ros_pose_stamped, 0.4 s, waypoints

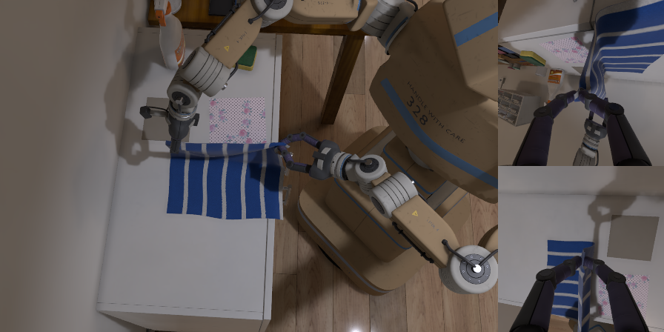R 558 -405 144, 26 -6 -96, -67 -73 -14, 0, tips 0 -5 147, 0 9 148. L 369 -223 143, 26 -84 -48, 89 39 -22, 0, tips 0 3 147, 0 -12 148. Camera 755 81 1331, -23 -26 -94, -75 67 0
right_pose: {position: {x: 0.5579, y: -0.4047, z: 0.1445}, orientation: {x: -0.920, y: 0.369, z: -0.132, w: 0.021}}
right_gripper: {position: 0.0000}
right_thumb: {thumb_x: 0.0000, thumb_y: -0.0054, thumb_z: 0.1471}
right_index: {index_x: 0.0000, index_y: 0.0092, index_z: 0.1482}
left_pose: {position: {x: 0.3693, y: -0.2226, z: 0.1435}, orientation: {x: 0.421, y: 0.749, z: -0.355, w: 0.370}}
left_gripper: {position: 0.0000}
left_thumb: {thumb_x: 0.0000, thumb_y: 0.0026, thumb_z: 0.1465}
left_index: {index_x: 0.0000, index_y: -0.0116, index_z: 0.1478}

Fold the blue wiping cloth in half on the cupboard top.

right_pose: {position: {x: 0.5962, y: -0.3675, z: 0.0920}, orientation: {x: -0.921, y: 0.367, z: -0.130, w: 0.031}}
right_thumb: {thumb_x: 0.0000, thumb_y: 0.0087, thumb_z: 0.1399}
right_index: {index_x: 0.0000, index_y: -0.0130, index_z: 0.1375}
left_pose: {position: {x: 0.4056, y: -0.1850, z: 0.0916}, orientation: {x: 0.381, y: 0.815, z: -0.261, w: 0.350}}
left_thumb: {thumb_x: 0.0000, thumb_y: -0.0099, thumb_z: 0.1404}
left_index: {index_x: 0.0000, index_y: 0.0094, index_z: 0.1381}
